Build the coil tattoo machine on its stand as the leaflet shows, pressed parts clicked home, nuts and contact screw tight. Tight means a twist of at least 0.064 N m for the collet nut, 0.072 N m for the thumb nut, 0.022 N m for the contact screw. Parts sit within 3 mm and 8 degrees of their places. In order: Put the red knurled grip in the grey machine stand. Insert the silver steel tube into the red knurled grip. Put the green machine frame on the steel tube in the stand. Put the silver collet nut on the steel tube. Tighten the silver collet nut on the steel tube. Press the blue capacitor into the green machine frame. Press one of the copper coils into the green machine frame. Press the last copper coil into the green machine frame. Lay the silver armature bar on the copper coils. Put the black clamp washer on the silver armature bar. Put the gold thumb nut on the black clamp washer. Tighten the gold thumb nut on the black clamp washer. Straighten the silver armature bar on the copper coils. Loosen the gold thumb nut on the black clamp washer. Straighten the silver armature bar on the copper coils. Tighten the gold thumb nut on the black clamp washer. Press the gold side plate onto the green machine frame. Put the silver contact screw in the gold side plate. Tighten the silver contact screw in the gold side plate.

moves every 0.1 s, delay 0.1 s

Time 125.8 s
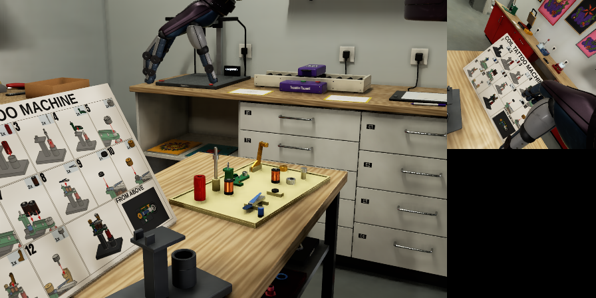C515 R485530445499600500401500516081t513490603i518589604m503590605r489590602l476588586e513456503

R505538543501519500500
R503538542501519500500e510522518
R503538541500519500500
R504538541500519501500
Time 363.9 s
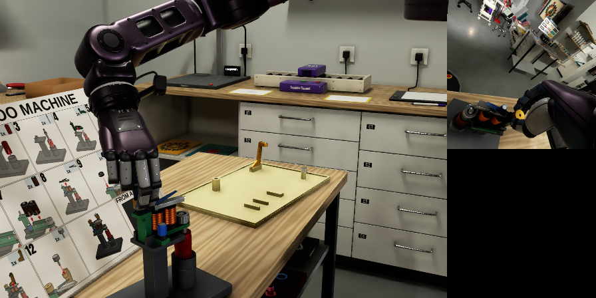C515 R475560398500600500538500408011t513527604i520550605m505552604r492534552l483533547e507496463

R501500500500543501500r500500498l500500498e499492538
R501499500499542500500t502520492i498488496m500490496r500500498
R501500499499539500500i498489496r500500498l500500498
R501500499500538500500t501519493m500490496r500500498l500501498e499492513
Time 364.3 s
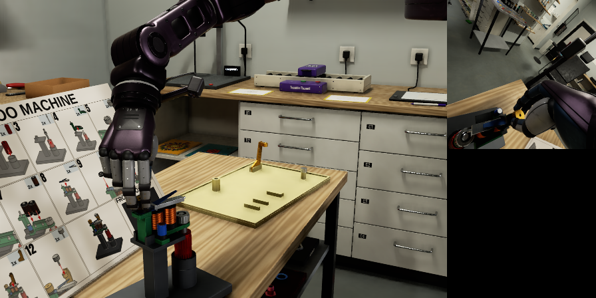C515 R475560397499600500481500402011t513527604i520550605m505552605r492533550l482533545e506492475

R501500500500536500500t501516494i498490496m499491496r500501498
R501501500500540500500t501515495i499491497
R501501499500545500500t501514496i499492497m500492497l500501499
R500500499500549501500t501513496r500501499
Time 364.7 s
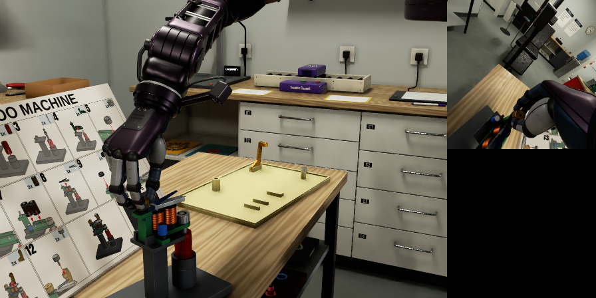C515 R475560397500600500433500426011t512527604i520549605m505552605r492534548l482534543e508497477

R500500499500550501500t501512496i498493497m500494497
R500499499500539501500t501506498i499497499m499497499e506517481
R501499500500522500500t501500500i500501500m499500500r500499501l500499501e502507487
R500498500501492500500t500498500i500503500m500502500e497494504
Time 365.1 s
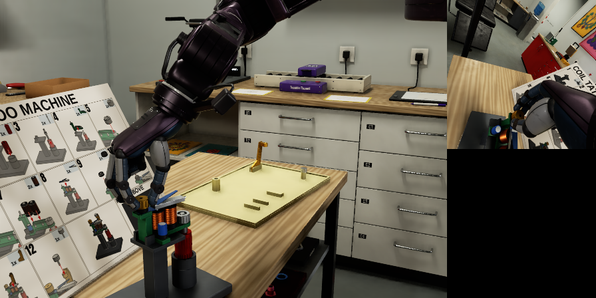C515 R474560396499600500405499470013t512526604i520550605m504553605r492535547l482535543e511504471

R500495500501462500500t500496500i500505500m500505500e493480519
R501495501500448500500t500491500i500512500m500510500r500500502l500500501e490472522
R501497501500449500500t500490500i500510500m500508500r500500502l500500503
R501499500500454499500t500494500m501504500r500500504
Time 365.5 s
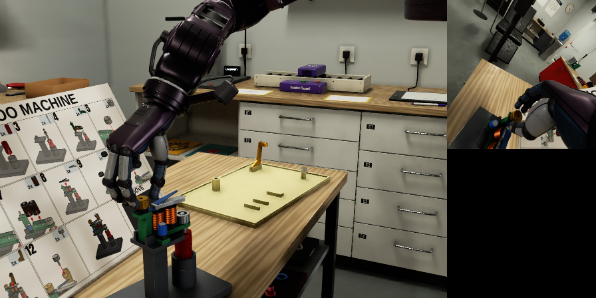C515 R475559397499600501437500422030t512518604i520560605m504561605r492534550l482534544e508495477

R500499499499458499500i500502500m501501500l501499505
R499498499499461500500
R499498499499462500500r500500502
R500500499500459500500
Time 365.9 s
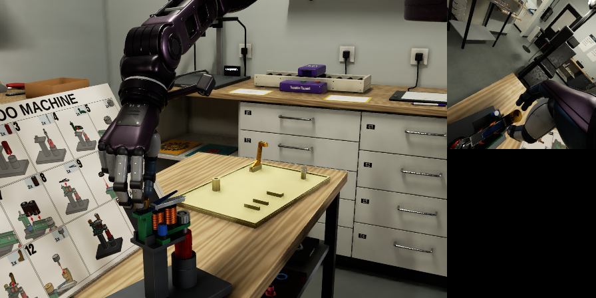C515 R475558398500600500488500401034t512516604i520562605m505562605r492534553l482533549e506491474

R501503499500451500500r500500502l500500501
R502505498499452500500t500508500i500492500m500492500r500500502
R502503497499469500500t501503500i500499500m500499500
R502501498500488500500t500501500i500499500m500499500
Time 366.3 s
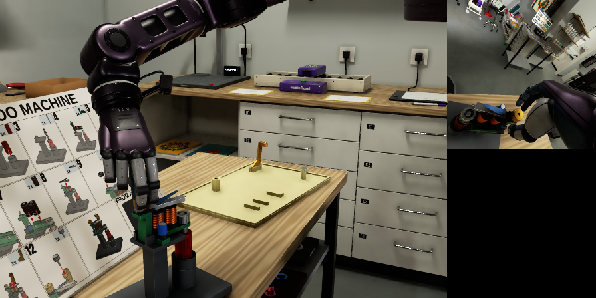C515 R475560397500600499545499411025t512520604i520558605m505558605r492534555l482533550e507496460

Rt500504500i500495500m500495500
R501499501t500504500i500495500m500496500
Ri500495500m500495500
Rt500504500i500496500m500496500
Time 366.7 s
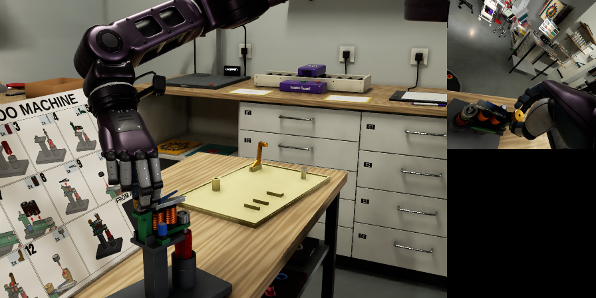C515 R475560398500600499546499411019t513523604i520554605m505555605r492534555l482533550e507496460

Rm500496500
Rt500504500
Rt500506498i499497499m500497499
Rt501515495i498493498m499494497r500500498l500500498
Rt502522491i498489496m499490495
R501500499500505500500r500500497l501500498
